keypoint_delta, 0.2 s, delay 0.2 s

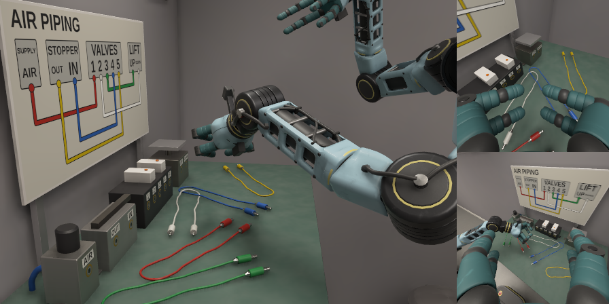R 168 -64 980, -78 48 -40, -42 8 91, 112, tips 19 -66 131, 19 66 131, -19 66 131, -19 -66 131. L -27 213 862, -37 52 77, 91 4 41, 22, tips 19 19 109, 19 -19 109, -19 -19 109, -19 19 109. Base. Camera 380, 0 25 97, 100 0 0

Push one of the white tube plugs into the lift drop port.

R500500500 L501503501501502498509505502t500500501i500500500m500500500r500500500
